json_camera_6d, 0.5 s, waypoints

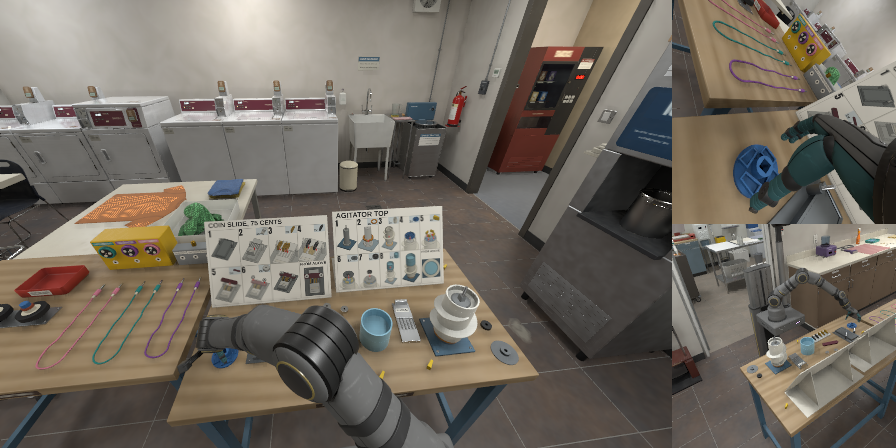R -328 342 678, 0 83 56, -58 -46 67, 79, tips 12 -9 104, 18 79 106, 4 86 105. Base. Camera 718, 0 -83 -56
{"arm": {"position": [-0.328, 0.342, 0.678], "rotation": [-0.813, 0.325, -0.483, -0.583, -0.456, 0.673], "gripper": 0.079, "thumb": [0.012, -0.009, 0.104], "index": [0.018, 0.079, 0.106], "middle": [0.004, 0.086, 0.105]}, "base": [0.000, 0.000, 0.000]}

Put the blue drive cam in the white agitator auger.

{"arm": {"position": [-0.328, 0.367, 0.696], "rotation": [-0.814, 0.324, -0.481, -0.580, -0.456, 0.674], "gripper": 0.046, "thumb": [0.013, 0.011, 0.105], "index": [0.018, 0.067, 0.105], "middle": [0.004, 0.071, 0.105]}, "base": [0.000, 0.000, 0.000]}
